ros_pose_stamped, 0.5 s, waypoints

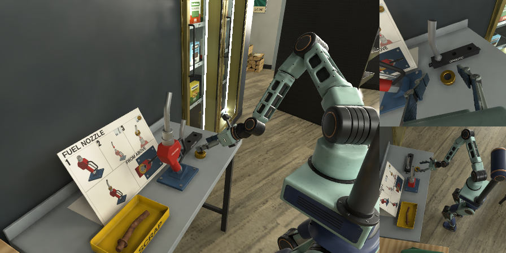R 578 25 86, 78 25 -58, 30 -95 0, 86. Camera -152 719 720, 68 -56 -47, -64 -77 0
pose: {position: {x: 0.5779, y: 0.0253, z: 0.0857}, orientation: {x: -0.878, y: -0.134, z: -0.453, w: 0.071}}
gripper: {position: 0.0859}

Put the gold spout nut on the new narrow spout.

pose: {position: {x: 0.5851, y: 0.0184, z: 0.0747}, orientation: {x: -0.878, y: -0.133, z: -0.453, w: 0.070}}
